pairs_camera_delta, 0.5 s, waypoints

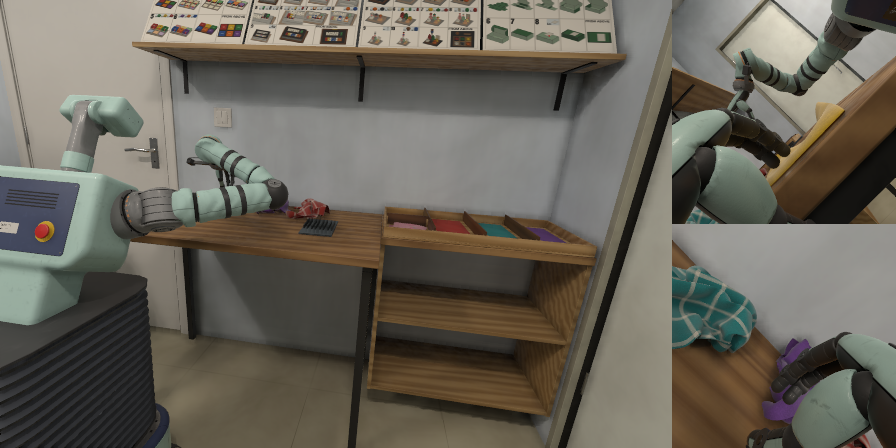R -416 -144 1253, -2 87 50, 16 -49 86, 33, tips 13 16 105, 18 62 105, 3 62 105. L -845 -19 1256, 64 77 1, -72 59 36, 61, tips 12 -3 105, 18 -76 105, 3 -76 105. Base. Camera 1158, 6 -96 -27

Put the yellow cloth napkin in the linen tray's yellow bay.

R: position x=+0 y=+0 z=+0 grip=-1 thumb thumb_x=+0 thumb_y=+0 thumb_z=+0 index index_x=+0 index_y=+0 index_z=+0 middle middle_x=+0 middle_y=+0 middle_z=+0 | L: position x=-1 y=+4 z=+1 rotation rx=+0.2 ry=+0.0 rz=+0.0 grip=+1 thumb thumb_x=+0 thumb_y=+0 thumb_z=+0 index index_x=+0 index_y=+0 index_z=+0 middle middle_x=+0 middle_y=+1 middle_z=+0 | base forward=+0 left=+0 turn_left=+0.0
